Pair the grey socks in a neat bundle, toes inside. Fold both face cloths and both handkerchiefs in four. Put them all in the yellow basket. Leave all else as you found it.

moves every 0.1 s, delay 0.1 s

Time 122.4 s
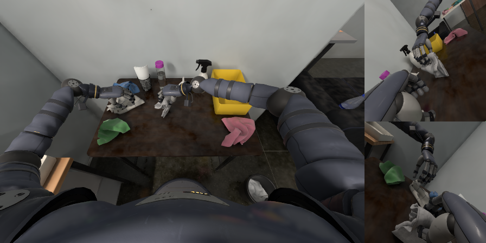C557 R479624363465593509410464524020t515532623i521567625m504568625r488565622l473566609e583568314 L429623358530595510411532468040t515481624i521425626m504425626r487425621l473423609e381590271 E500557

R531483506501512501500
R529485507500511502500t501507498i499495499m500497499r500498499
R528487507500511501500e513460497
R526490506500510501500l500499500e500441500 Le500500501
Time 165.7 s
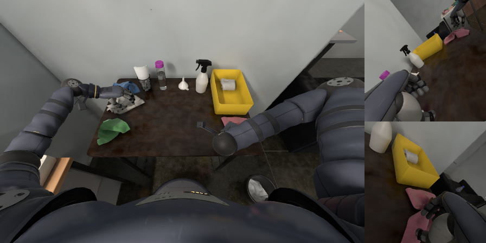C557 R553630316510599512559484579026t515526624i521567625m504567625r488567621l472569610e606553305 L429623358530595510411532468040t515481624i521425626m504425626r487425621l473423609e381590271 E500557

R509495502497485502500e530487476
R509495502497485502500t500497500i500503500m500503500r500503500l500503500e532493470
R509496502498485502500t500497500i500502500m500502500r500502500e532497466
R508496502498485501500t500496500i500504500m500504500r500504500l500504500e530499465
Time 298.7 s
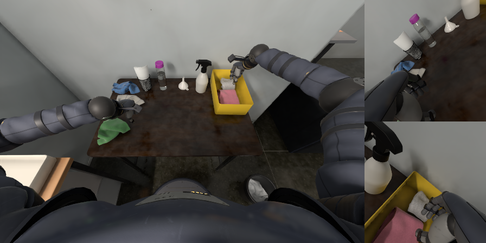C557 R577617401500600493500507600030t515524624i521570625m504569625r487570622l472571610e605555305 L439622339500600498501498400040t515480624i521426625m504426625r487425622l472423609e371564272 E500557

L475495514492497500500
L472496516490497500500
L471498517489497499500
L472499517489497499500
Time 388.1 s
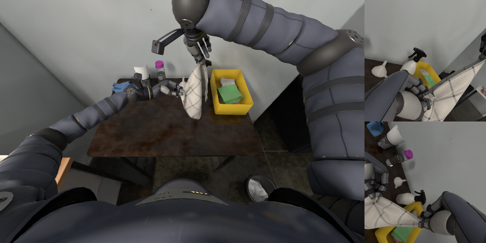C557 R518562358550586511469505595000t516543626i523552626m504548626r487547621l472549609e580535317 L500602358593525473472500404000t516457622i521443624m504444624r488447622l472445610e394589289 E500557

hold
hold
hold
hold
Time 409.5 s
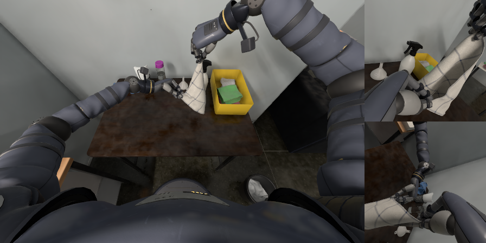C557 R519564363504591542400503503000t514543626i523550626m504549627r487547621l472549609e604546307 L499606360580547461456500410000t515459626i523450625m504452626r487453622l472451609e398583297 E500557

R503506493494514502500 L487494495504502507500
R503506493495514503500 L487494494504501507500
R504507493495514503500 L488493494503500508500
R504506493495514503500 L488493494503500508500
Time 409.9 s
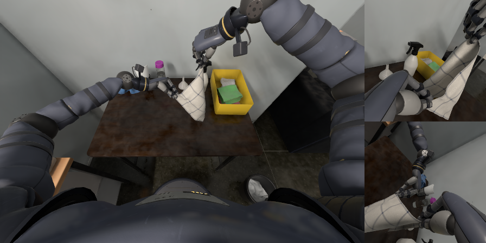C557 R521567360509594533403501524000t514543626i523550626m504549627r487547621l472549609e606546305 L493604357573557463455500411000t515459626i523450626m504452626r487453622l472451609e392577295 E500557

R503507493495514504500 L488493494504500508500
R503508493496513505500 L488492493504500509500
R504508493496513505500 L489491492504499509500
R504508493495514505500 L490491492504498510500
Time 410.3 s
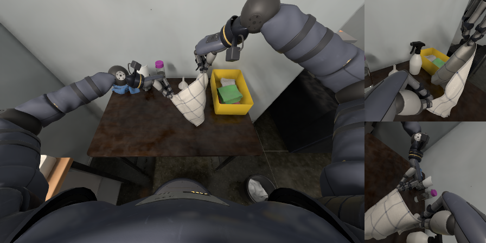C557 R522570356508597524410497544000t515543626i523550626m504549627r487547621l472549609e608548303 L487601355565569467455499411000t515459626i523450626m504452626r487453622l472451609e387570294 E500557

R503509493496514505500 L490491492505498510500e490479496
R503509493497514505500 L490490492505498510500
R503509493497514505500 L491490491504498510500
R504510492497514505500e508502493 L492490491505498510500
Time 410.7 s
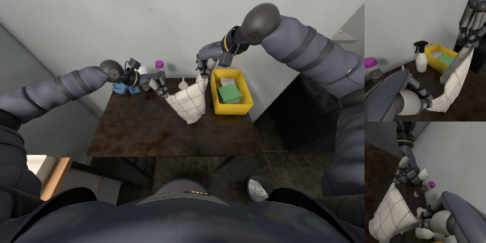C557 R524574353505599516424493565000t515543626i523550626m504549627r487547621l472549609e612550301 L482597351553581475459499409000t515459626i523450626m504452626r487453622l472451609e382560291 E500557

R504510492497514505500 L493491492505498511500
R503509491498514506500 L495491491506497511500
R503510491499514506500 L496491491506497510500
R503509491500514505500 L496490491507496510500
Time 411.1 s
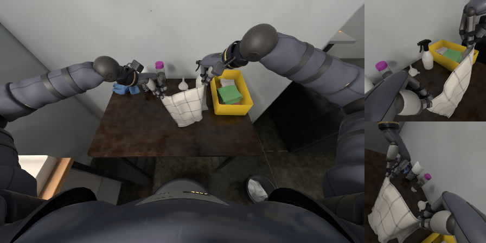C557 R525580349499599513441489580000t515543626i523550626m504549627r487547621l472549609e615553298 L478594347540590485463501407000t515459626i523450626m504452625r487453622l472451609e380555290 E500557

R503509490499514505500 L496490491508495511500
R503509490499514506500t502520493 L497491490509495511500
R503509490500514507500 L498491490509495511500
R503509490500513506500 L499491491509494510500
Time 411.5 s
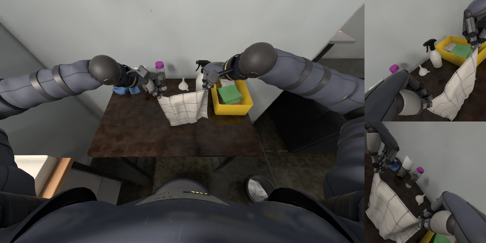C557 R526584345493599513458486590000t515543626i523551626m504548627r487547621l472549609e616556296 L477591344528596499469508405000t515459626i523450626m504452625r487453622l472451609e380552291 E500557

R503508491500512505500 L499491492509494509500
R502506493500509504500 L500493493507496508500
R501505495500507503500 L500495495505497506500
L500498498503498503500
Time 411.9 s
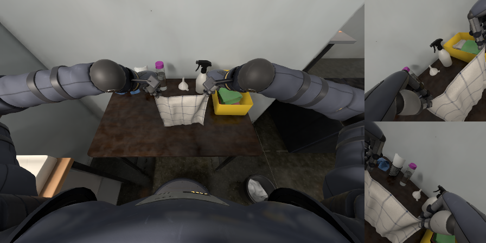C557 R527587341488598514474483595000t515543626i523551626m504548627r487547621l472549609e617559294 L476588342515598512475516404000t515459626i523450626m504452625r487453622l472451609e383550294 E500557

R500501499
hold
hold
hold
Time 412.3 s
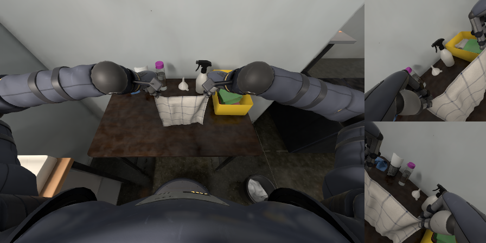C557 R527587341488598515476483596000t515543626i523551626m504548627r487547621l472549609e617560294 L476587341513598514476517404000t515459626i523450626m504452625r487453622l472451609e384550294 E500557

hold
hold
hold
R500500500500500501500
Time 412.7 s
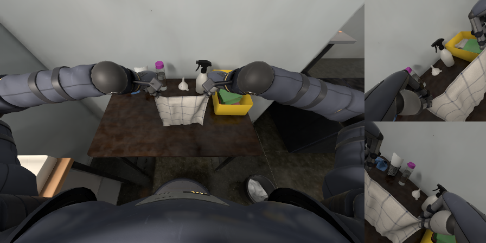C557 R527587341488598515476483596000t515543626i523551626m504548627r487547621l472549609e617560294 L476587341513598514476517404000t515459626i523450626m504452625r487453622l472451609e383550294 E500557

hold
hold
hold
hold
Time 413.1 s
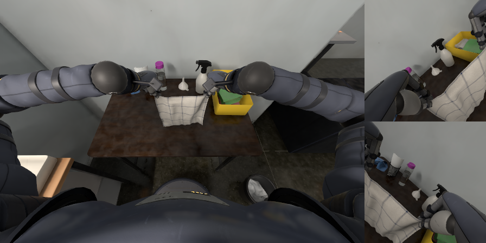C557 R527587341487598515476483596000t515543626i523551626m504548627r487547621l472549609e617560294 L475587341513598514476517404000t515459626i523450626m504452625r487453622l472451609e383550294 E500557

hold
hold
hold
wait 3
R500504494 L500504494
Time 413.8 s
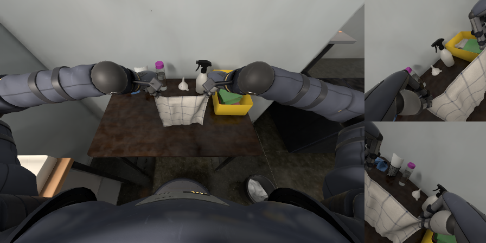C557 R527587341487598515476483596000t515543626i523551626m504548627r487547621l472549609e617560294 L475587341513598514476517404000t515459626i523450626m504452625r487453622l472451609e383550294 E500557

R500510489t502518494i497490496e503501497 L500509489t501483494
R501513490 L500513489
R501514495t501517494i498491496m500495497 L500515494i497509496m500504498e497505498
R500514507 L500514507500501500500t501484495
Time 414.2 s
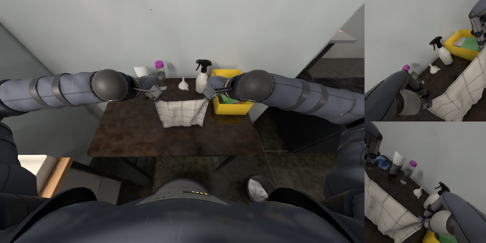C557 R527592337487598515476482596000t514544625i522552626m504549627r487547621l472549609e619561292 L475592338513598514476517404000t515459626i522450626m504452625r487453622l472451609e383551294 E500557

R500513520t502516495i499490496 L500513520
R501513528t502515495 L500512527t502485495
R501512530 L500512529
R500513527 L500513528
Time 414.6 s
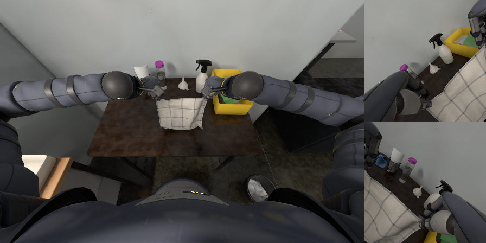C557 R527597348487598514476483596000t514544625i522552626m504549627r487547621l472549609e617564293 L475597348513598514475517405000t514458625i521449626m503452625r487453622l472451609e385554295 E500557

R500515524 L500515525
R500516523 L499516523
R500516523 L500516523e506503506
R500517523 L500517523
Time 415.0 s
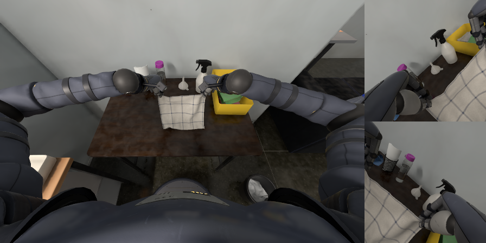C557 R527604359487598514476483596000t514544625i522552626m504549627r487547621l472549609e614567295 L475604359513598514475517405000t514458625i521449626m503452625r487453622l472451609e388557298 E500557

R500517523e492504506 L500517523
R501517522 L500518522
R500517522 L499517522
R500518522 L500518521501500500500
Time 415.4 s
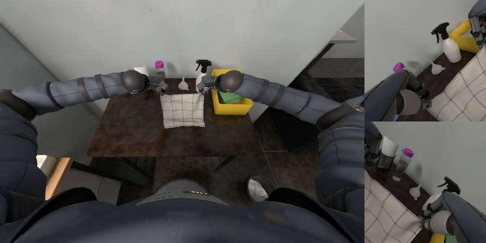C557 R527612369487598514476483596000t514544625i522552626m504549627r487547621l472549609e610570298 L475612369513598514475517405000t514458625i521449626m503452625r487453622l472451609e392560301 E500557

R500518522 L500518522
R501518522502501500500 L500518522502499500500
R500517521 L500517521
R500517519502500501500 L500516520502500499500
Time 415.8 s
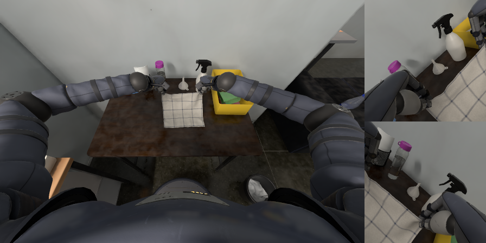C557 R527620379487598516477482595000t514544625i522552626m504549627r487547621l472549609e605574300 L475620379513598516476518405000t514458625i521449626m503452625r487453622l472451609e396565304 E500557

R500516517 L500516518
R500513514 L500513514
R500509510501501500500e494501504 L500509509501499500500
R500505505 L499504505
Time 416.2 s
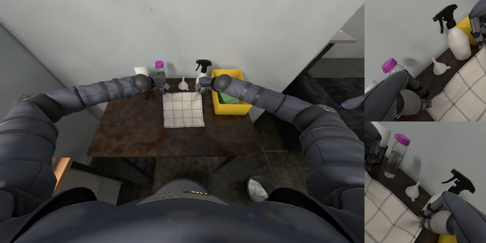C557 R527626385486598517477480595000t514544625i522552626m504549627r487547621l472549609e602576302 L476626385514598517476519405000t514458625i521449626m503452625r487453622l472451609e400567305 E500557

R500500501501500500500 L500500501501500500500
hold
L500500500
hold
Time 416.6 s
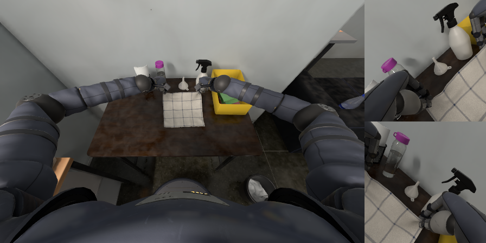C557 R527627386486597518477479595000t514544625i522552626m504549627r487547621l472549609e602576302 L475626386514597518476521405000t514458625i521449626m503452625r487453622l472451609e400568306 E500557

hold
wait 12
L500499499
R500499496501500501500 L500499495501500500500e498499499
R500498491502500501500 L501498490502500500500e494499496
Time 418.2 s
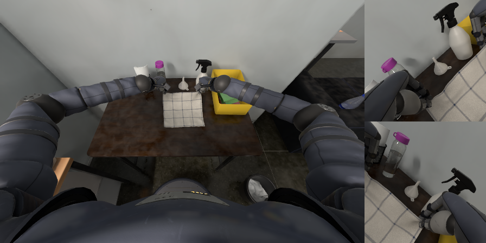C557 R527627386486597518477479595000t514544625i522552626m504549627r487547621l472549609e602576302 L475626386514597518476521405000t514458625i521449626m503452625r487453622l472451609e400568305 E500557

R501497485503500500500 L501498484503500499500e490503492
R502497481504500501500 L500498480504499499500
R501498479505501501500 L501499478505499499500
R502500477505501501500 L501499477505500498500
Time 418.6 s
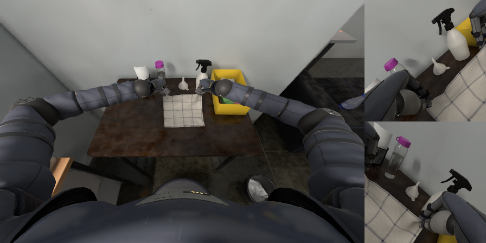C557 R528625380485596522477475594000t514544625i522552626m504549627r487547621l472549609e606577298 L476626380514596522477525406000t514458625i521449626m503452625r487453622l472451609e396569302 E500557

R502500477505500502500 L501500476505500498500
R502500478506500502500 L502500476506499499500
R502503478506501501500 L502503476506499499500
R502505478506501502500 L502506476506500498500m501504499e492512486
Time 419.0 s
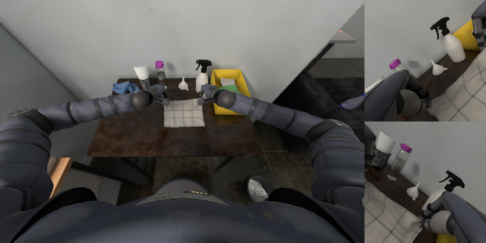C557 R528625369483593532479465591000t514544625i522552626m504549627r487547621l472549609e612583289 L477625368517593532478535409000t514458625i521449626m503452625r487453622l472451609e391576295 E500557

R501508479507500502500t502515495 L501508477507500498500e493512486
R501511479507500502500 L501511478507499498500
R502513480507501502500i498490497e506513481 L502513478507499498500
R502514481507501502500 L502514479507499498500
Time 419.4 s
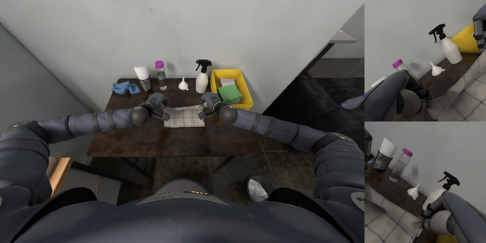C557 R529628361481590540480456588000t514543625i522552626m504549627r487547621l472549609e615588282 L477628360519590540480544412000t514458626i521449626m504452626r487453622l472451609e389581290 E500557

R502515482506500502500 L502515481506500498500
R502515483506500502500 L501516483506500498500
R502517485506501501500 L501517483506499498500
R501519486506501501500 L501518484506499499500
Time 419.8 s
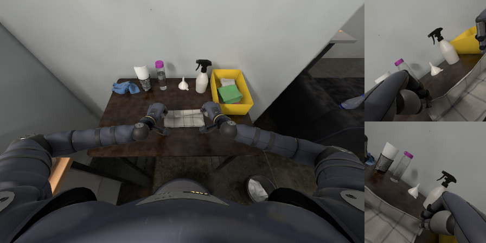C557 R530634353479584549483447583000t514543626i522552626m504549626r487547621l472549609e616593274 L478635351521584549482553417000t514459626i521450625m504452626r487453622l472451609e388589283 E500557

R501519487505500502500 L502518486505500499500e503512490
R501518489504500501500 L502518488504500499500
R501515492504501501500 L501515491503500499500
R500511494 L500511494503499499500
